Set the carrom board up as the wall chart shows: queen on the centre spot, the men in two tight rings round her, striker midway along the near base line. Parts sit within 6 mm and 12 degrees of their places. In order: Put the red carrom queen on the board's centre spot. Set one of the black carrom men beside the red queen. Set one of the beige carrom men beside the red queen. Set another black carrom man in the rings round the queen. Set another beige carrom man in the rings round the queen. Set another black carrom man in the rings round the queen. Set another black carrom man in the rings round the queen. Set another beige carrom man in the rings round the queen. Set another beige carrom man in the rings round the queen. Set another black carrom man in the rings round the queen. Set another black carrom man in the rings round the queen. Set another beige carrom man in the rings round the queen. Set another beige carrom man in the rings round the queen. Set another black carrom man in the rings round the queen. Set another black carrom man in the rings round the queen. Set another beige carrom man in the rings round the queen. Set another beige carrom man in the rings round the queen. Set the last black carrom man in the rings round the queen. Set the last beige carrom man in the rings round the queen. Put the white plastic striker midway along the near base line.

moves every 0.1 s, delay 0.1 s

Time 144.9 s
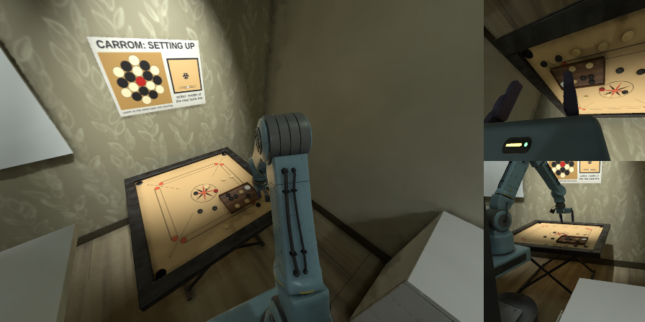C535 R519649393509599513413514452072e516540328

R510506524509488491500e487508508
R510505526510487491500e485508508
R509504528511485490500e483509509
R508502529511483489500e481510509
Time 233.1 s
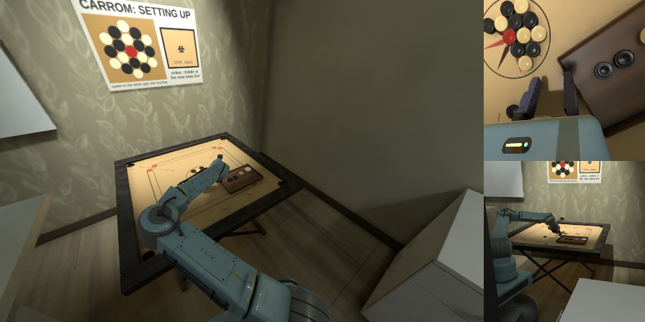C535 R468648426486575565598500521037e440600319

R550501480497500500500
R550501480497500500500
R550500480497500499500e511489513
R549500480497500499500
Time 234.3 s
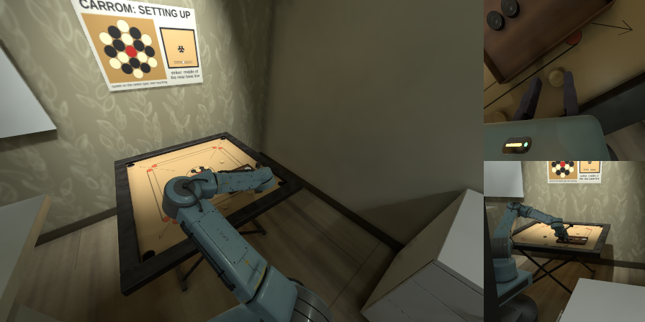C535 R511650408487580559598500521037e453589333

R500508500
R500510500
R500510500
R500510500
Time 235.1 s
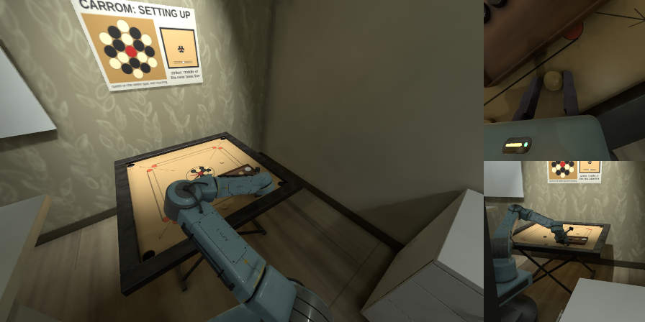C535 R511657408488580559598500521037e452594334

hold
R500500500500500500490
hold
hold
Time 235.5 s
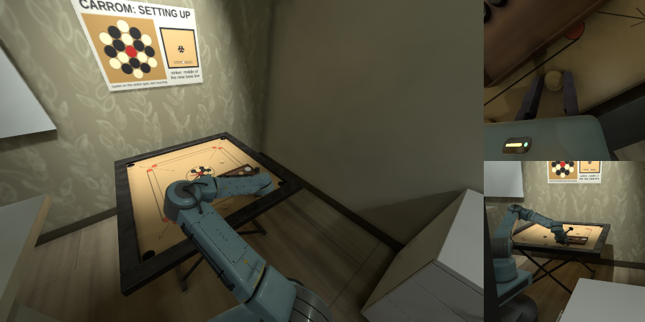C535 R511657408487580559598500521030e452594334

R500500500500500500494
hold
hold
R500499500
R498494500
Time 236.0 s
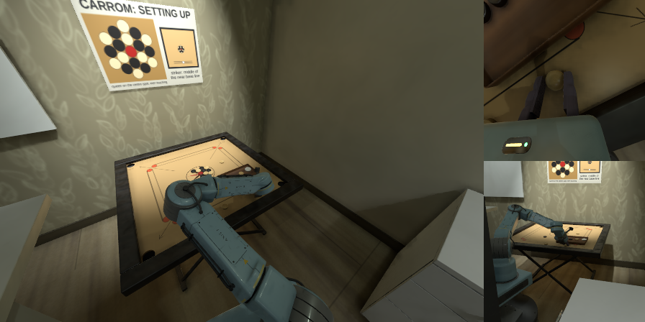C535 R511657408487580559598500521030e452594334

R495489502
R485484506
R475483511
R464483515e487500481
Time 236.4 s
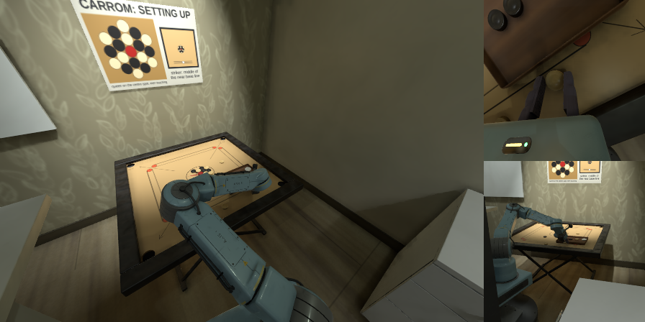C535 R505651411487580559598500521030e450590330

R457486518
R452491519
R453496520
R452500520e489513491
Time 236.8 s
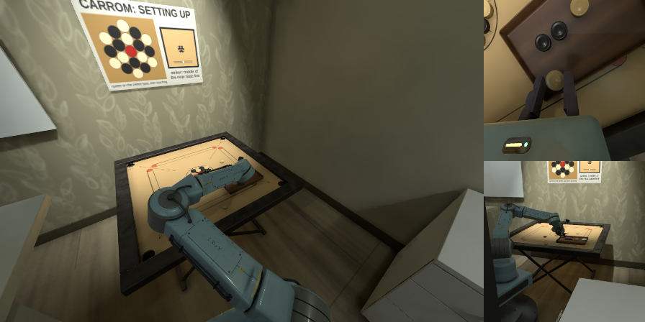C535 R485647419488580558598500520030e445592323

R453500520
R453501519
R453500519
R453500520
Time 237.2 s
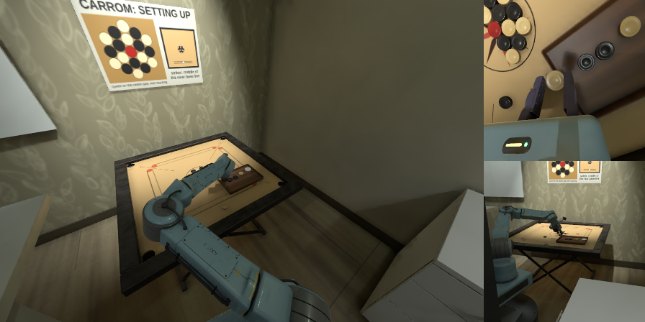C535 R465647427488580558598500520030e442598321

R453500520e498515504
R453500520e499518506
R453500519e502514510
R454501519e505513515
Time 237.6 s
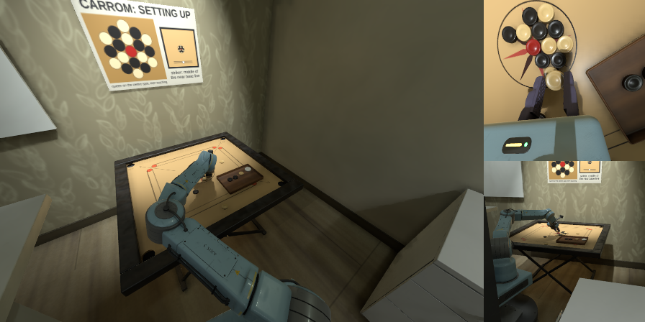C535 R444647436488580558598500520030e442604324

R453504520
R456509519
R459513518
R470512513
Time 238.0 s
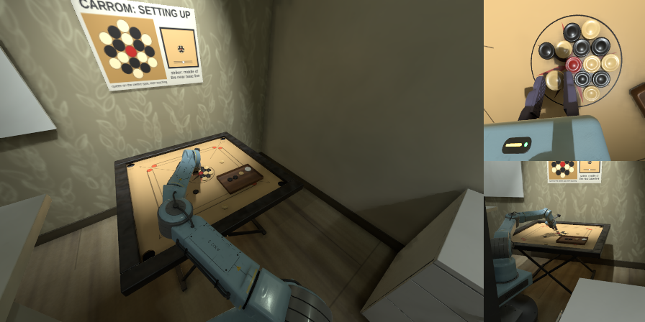C535 R425651444488580558598500520030e446611333

R481509508
R491504504
R498501502
hold
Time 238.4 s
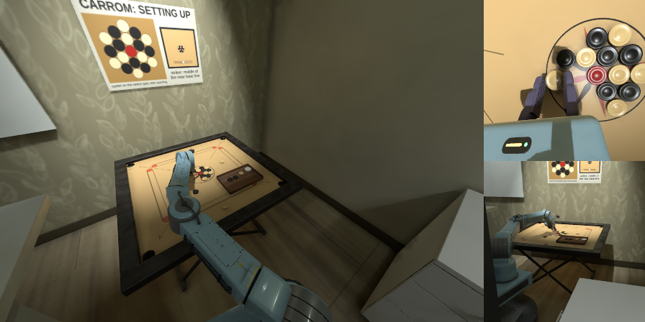C535 R420653446488580559598500521030e449614337

hold
R501504500
R501507501
R500509502
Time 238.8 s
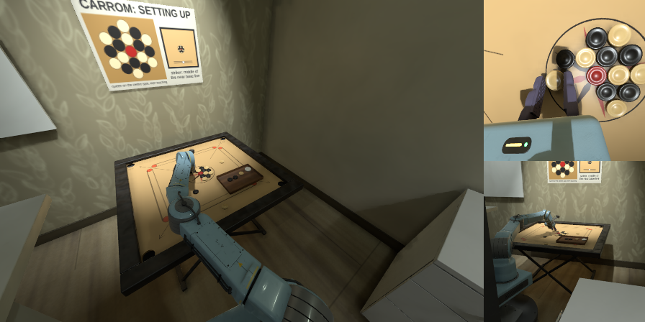C535 R420654446487580559598500521030e449615337

R500509503
R500507502
R500503502501500500514
R500500501501500500507
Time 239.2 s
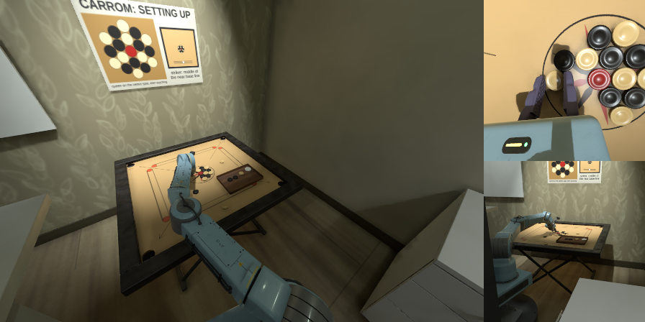C535 R420657447487580559598500521031e449617338

hold
hold
R500499500
R503494500
R508489499500502500500
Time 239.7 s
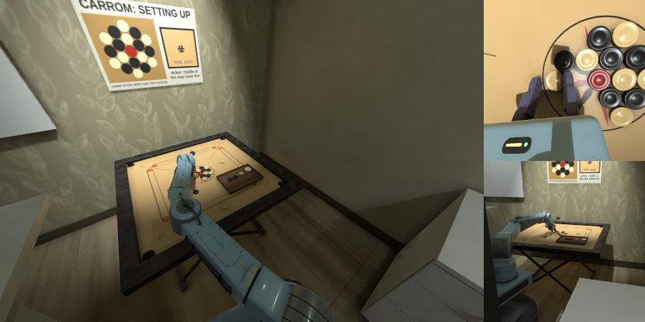C535 R420657447488580559598500521037e449616338

R520484496500505500500
R533483494500509500500
R544486493500512500500
R551492491499514500500e492492488
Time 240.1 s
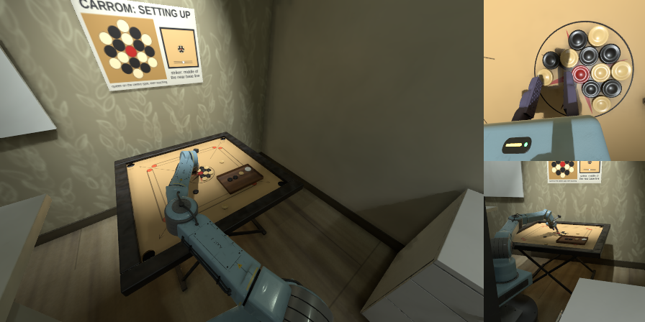C535 R431650445493579560599500511037e446611333

R553496491499514499500e493498488
R553498491500514499500
R553500491500514500500
R554500491500515500500
